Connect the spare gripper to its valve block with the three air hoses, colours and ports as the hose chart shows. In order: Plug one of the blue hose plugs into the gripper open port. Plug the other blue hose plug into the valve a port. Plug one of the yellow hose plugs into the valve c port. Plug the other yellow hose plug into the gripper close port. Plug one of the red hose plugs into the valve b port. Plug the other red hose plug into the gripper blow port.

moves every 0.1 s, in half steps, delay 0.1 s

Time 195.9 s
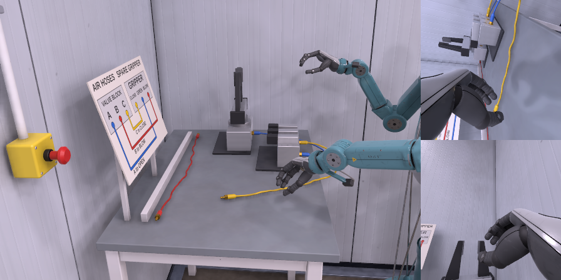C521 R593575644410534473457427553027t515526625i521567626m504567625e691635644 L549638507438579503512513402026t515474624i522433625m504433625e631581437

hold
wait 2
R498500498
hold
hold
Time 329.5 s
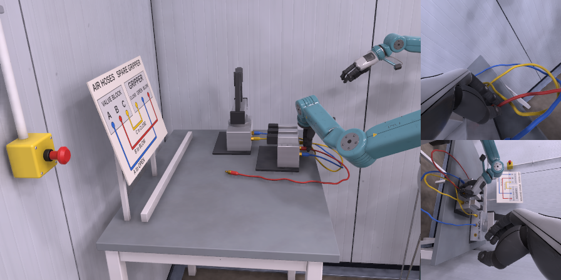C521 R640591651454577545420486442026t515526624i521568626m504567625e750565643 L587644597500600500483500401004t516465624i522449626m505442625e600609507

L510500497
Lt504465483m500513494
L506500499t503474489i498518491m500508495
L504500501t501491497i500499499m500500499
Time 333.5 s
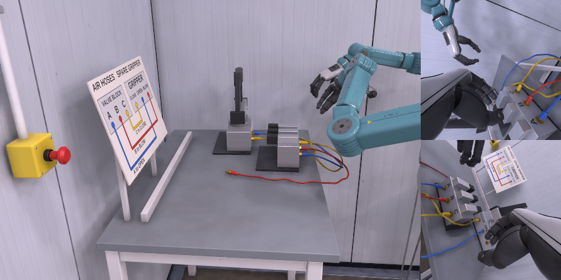C521 R609604642470593522409479464026t515526624i521568626m504567625e714579652 L596602585443582508486500401026t515474625i521432625m504433625e591597502

B507496528
B510494539
B513493549
B515492557
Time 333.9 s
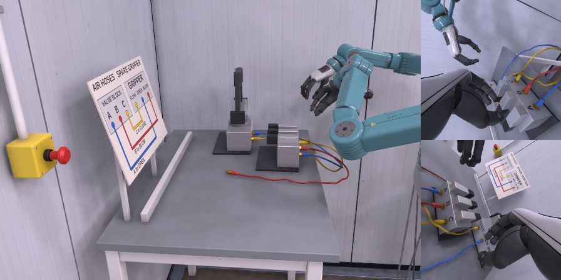C521 R595604637468593519413479456026t515526624i521568626m504567625e701579656 L588602578443582503496500400026t515474625i521432625m504433625e591597497

B517492565
B519491571
B520490575
B520490577
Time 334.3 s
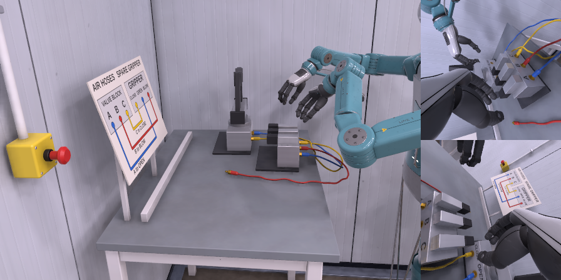C521 R568604621465593513423480439026t515526624i521568626m504567625e670579661 L573602562444582491516500401026t515474625i521432625m504433625e592597484

B520490577
B520490576
B519490574
B518491569
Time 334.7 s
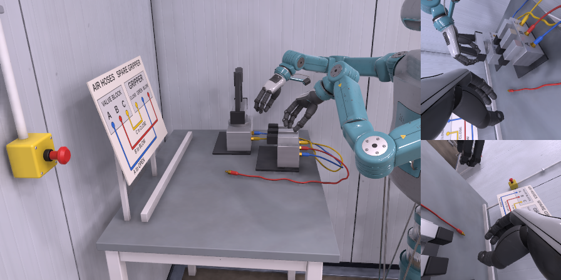C521 R541604596463593504440480423026t515526624i521568626m504567625e631579658 L560602540447582478538500408026t515474625i521432625m504433625e596597468

B516492562
B514493555
B511493546
B509495535
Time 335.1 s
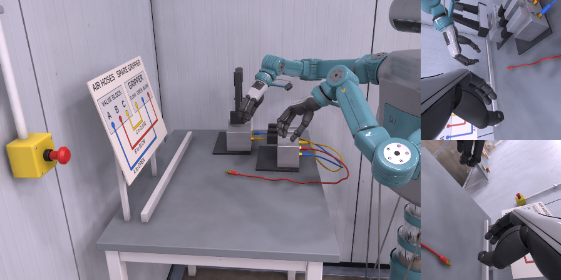C521 R525604572463593498455480413026t515526624i521568626m504567625e600579650 L553602521452582469555500416026t515474625i521432625m504433625e603597456

B506497524
B503498513
hold
hold
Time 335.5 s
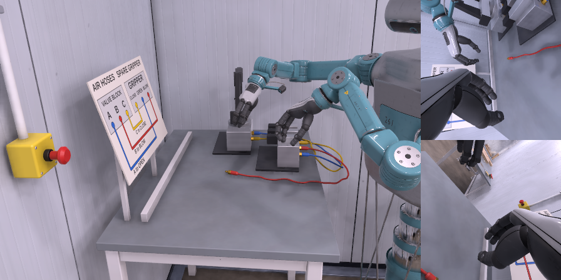C521 R521604564463593495460480411026t515526624i521568626m504567625e588579645 L552602514454582466560500420026t515474625i521432625m504433625e607597452

hold
hold
hold
hold
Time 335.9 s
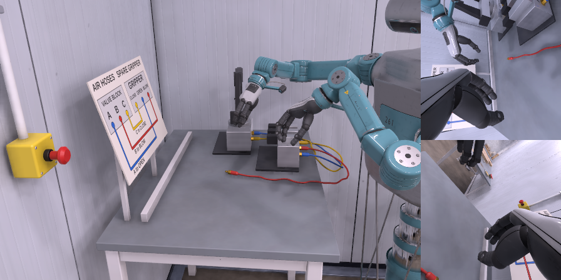C521 R521604564463593495460480411026t515526624i521568626m504567625e589579645 L552602514454582466560500420026t515474625i521432625m504433625e607597452

R498510504
R495524505
R493546511500500502500
R490568519
R485590524499500504500
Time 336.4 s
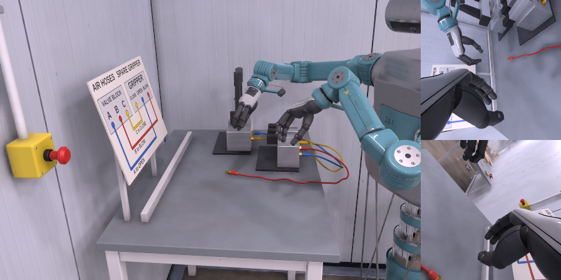C521 R520609565463593495460479411026t515526624i521568626m504567625e590581645 L552602514454582466560500420026t515474625i521432625m504433625e607597452

R483602526
R485596526498500504500
R487582523
R492558515500502502500
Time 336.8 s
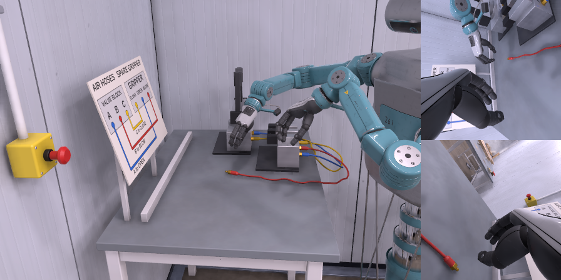C521 R517628570461592494461478411026t515526624i521568626m504567625e593586647 L552602514454582466560500420026t515474625i521432625m504433625e607597452

R495534509
R498516504500500502500
hold
hold
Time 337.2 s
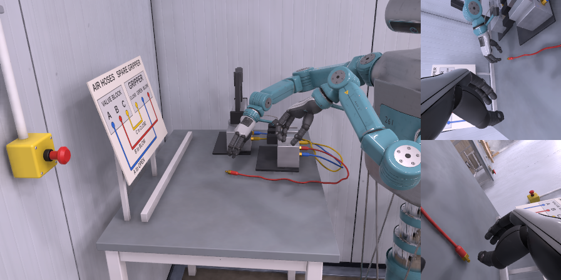C521 R515636573460591494460477411026t515526624i521568626m504567625e594589647 L552602514454582466560500420026t515474625i521432625m504433625e607597452

hold
R498502498502500496500
R496508498505502491500
R493518495510502481500
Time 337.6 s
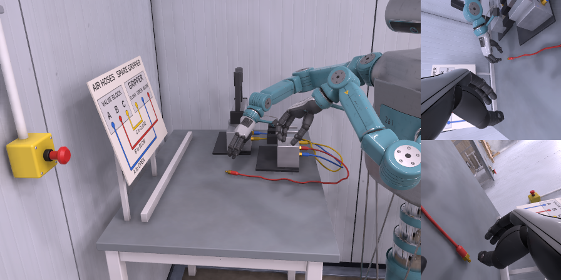C521 R515637573461592495460478411026t515526624i521568626m504567625e593589647 L552602514454582466560500420026t515474625i521432625m504433625e607597452

R491528495514504472500
R489534491517504466500
R489538491519504464500
R489540491518502468500e457502444
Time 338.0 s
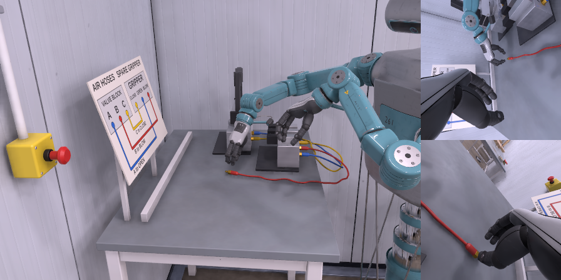C521 R514643572481598505455496411026t515526624i521568626m504567625e587591640 L552602514454582466560500420026t515474625i521432625m504433625e607597452

R493540493513502474500
R495536495508502483500
R498532498505502493500t500501500i500499500
R500522500t500505499i500496499m500498499
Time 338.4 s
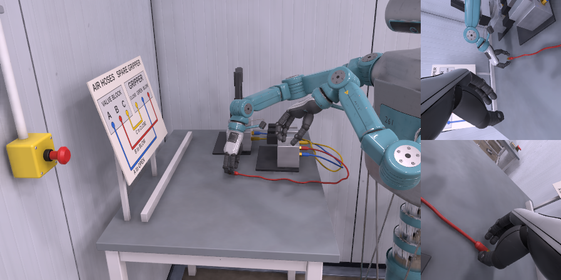C521 R513651571497599514455511412026t515526624i521568626m504567625e580592629 L552602514454582466560500420026t515474625i521432625m504433625e607597452

R500514500t500503500i500497500m500498500
R500506500500500500500t500505500i500495500m500495500
hold
Rt500504500i500495500m500495500
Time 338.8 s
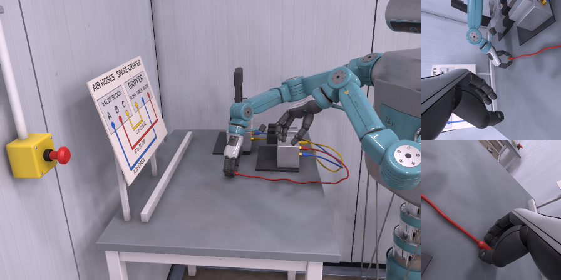C521 R513653570497599514455512412019t515530624i521563625m504564625e579593628 L552602514454582466560500420026t515474625i521432625m504433625e607597452

Rt500504500i500495500m500495500
Rt500504500i500495500m500495500
Rt500499500i500495500m499500500
Rt500505498i500497499m500499499
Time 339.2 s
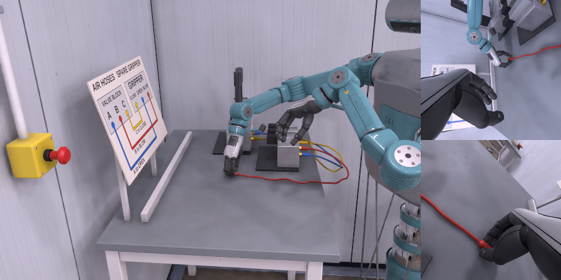C521 R513653570497599514455512412012t515533625i521559626m504560626e579593628 L552602514454582466560500420026t515474625i521432625m504433625e607597452

Rt501512496i500494497m500497498
Rt502518494i499492496m500495498
Rt502516495
Ri499491497
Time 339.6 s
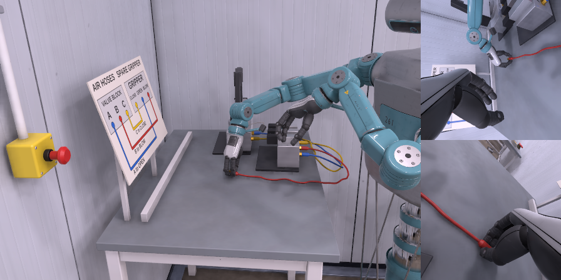C521 R513654571498599515455512412010t515534624i521558625m504560625e579593628 L552602514454582466560500420026t515474625i521432625m504433625e607597452

hold
hold
R500494500
R502484502
R508462503500500502500
